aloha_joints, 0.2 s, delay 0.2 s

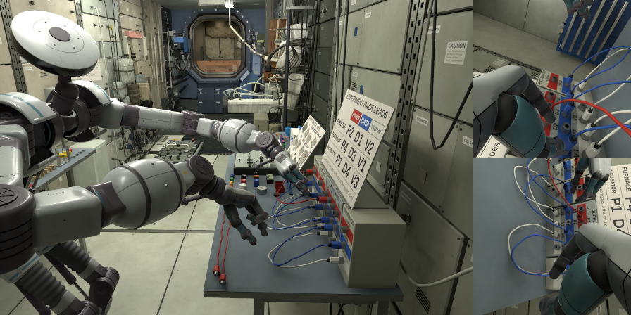R joints 110 61 -92 119 37 -53 10, 762 -238 151, 51 -38 -77, 60 80 0, 19, tips 21 31 153, 23 85 155, 9 55 93. L joints 100 39 -79 80 119 -23 -84, 938 50 157, 64 -30 -71, -1 92 -40, 14, tips 22 -34 153, 23 -82 155, 9 -54 93. Torso joints 424. Base. Camera 745 -1047 653, -5 95 -32, 100 5 -1
[1.751, 0.682, -1.372, 1.404, 2.080, -0.401, -1.468, 0.11, 0.022, -0.034, 0.153, 0.023, -0.082, 0.155, 0.009, -0.054, 0.093, 1.924, 1.064, -1.602, 2.085, 0.639, -0.922, 0.181, 0.16, 0.021, 0.031, 0.153, 0.023, 0.085, 0.155, 0.009, 0.055, 0.093, 0.424, 0.000, 0.000, 0.000]

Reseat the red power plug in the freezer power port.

[1.720, 0.647, -1.341, 1.350, 2.095, -0.415, -1.518, 0.12, 0.022, -0.034, 0.153, 0.023, -0.082, 0.155, 0.009, -0.055, 0.093, 1.855, 1.012, -1.601, 2.191, 0.449, -1.291, 0.532, 0.15, 0.021, 0.031, 0.153, 0.023, 0.085, 0.155, 0.008, 0.055, 0.093, 0.424, 0.000, 0.000, 0.000]
